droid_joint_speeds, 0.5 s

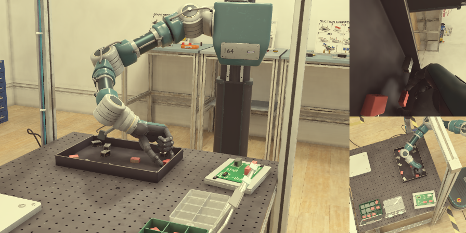R joints 44 55 -63 81 124 -77 -160, 470 -166 759, 33 63 -70, -89 46 0, 24, tips 15 20 124, 15 74 126, 6 44 74, -10 40 66, -21 39 60. Torso joints 648. Base. Camera 1631 69 1205, -95 -17 -26, -19 98 3

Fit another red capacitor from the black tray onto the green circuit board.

[0.00, 0.00, 0.00, 0.00, 0.00, 0.00, 0.00, 0.87, 0.000, 0.017, 0.000, -0.001, -0.021, 0.000, 0.000, 0.000, 0.000, 0.000, 0.000, 0.000, 0.000, 0.000, 0.000, 0.000, 0.000, 0.000, 0.000]
